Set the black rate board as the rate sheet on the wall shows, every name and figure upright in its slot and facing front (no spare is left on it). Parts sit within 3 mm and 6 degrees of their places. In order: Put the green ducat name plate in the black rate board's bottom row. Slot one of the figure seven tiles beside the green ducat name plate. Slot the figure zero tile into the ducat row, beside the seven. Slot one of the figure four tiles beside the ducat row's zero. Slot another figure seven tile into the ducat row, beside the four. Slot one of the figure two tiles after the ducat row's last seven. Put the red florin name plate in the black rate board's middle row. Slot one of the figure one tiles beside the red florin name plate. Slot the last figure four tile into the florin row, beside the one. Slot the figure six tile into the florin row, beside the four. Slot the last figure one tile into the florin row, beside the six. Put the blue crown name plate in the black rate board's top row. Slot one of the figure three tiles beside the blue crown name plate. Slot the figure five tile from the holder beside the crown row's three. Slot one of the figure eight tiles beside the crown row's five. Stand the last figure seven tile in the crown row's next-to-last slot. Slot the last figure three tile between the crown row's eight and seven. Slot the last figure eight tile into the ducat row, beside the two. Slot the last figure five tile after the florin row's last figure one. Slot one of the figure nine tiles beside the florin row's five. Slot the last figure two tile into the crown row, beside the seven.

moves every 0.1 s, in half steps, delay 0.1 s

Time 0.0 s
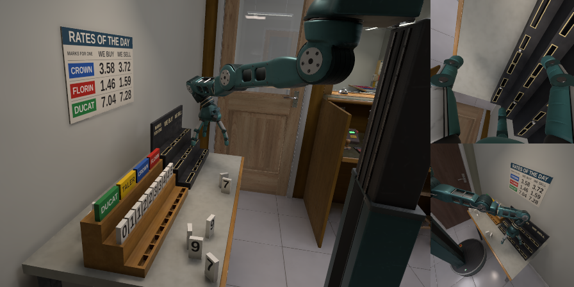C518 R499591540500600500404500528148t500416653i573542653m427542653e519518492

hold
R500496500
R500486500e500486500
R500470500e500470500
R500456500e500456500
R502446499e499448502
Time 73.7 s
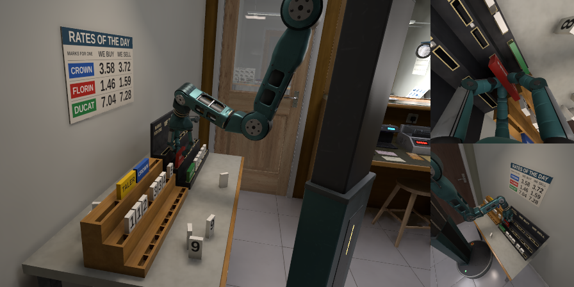C518 R471593502498600498533498406007t500492649i516509652m493504648e537551463

R499526498503500516500
R502524499502500512500
hold
hold
R499522498
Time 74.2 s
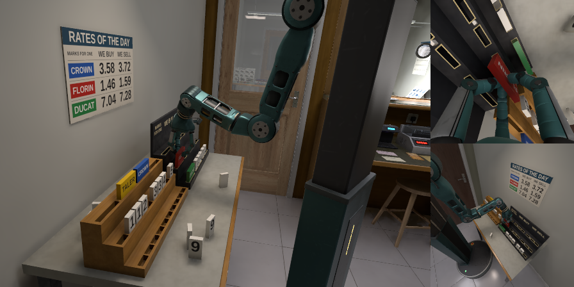C518 R471593502490599500534503406006t500493648i516509651m494504647e542552462

R499520498
R502508499
R502496499
R502486499501500504500
R500478497505498506500
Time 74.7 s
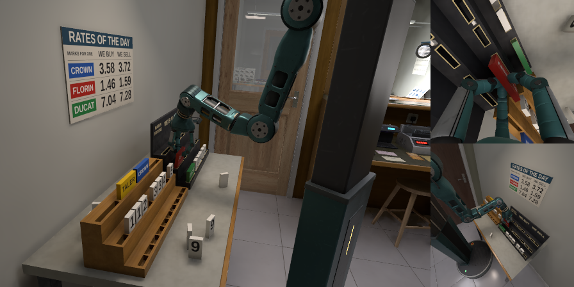C518 R471593502490600499534502406006t500493648i517510652m494504648e542552462

R505482496
R503492498502498503500
hold
R498500501
hold
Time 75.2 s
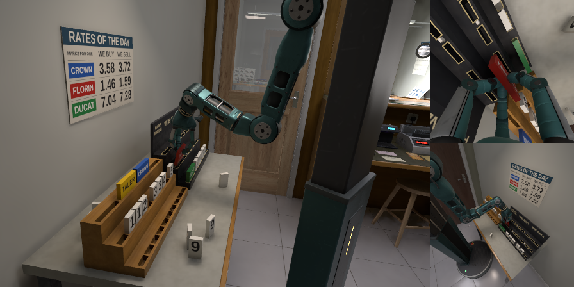C518 R471590501487599501535506407006t500493648i517510652m494504648e544552461

hold
hold
R500500500
hold
hold
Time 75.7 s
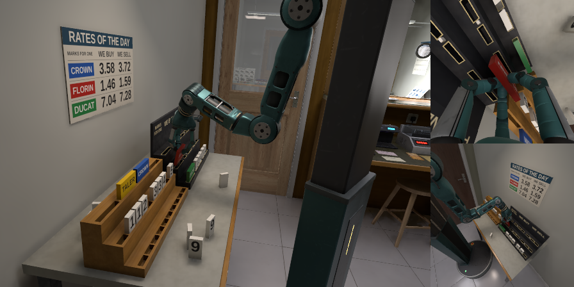C518 R471590501487599501535506407006t500493648i517510652m494504648e544552461

R498506501495502494500
R498512501493502488500
R498516501
R500516500498500497500
R500514500
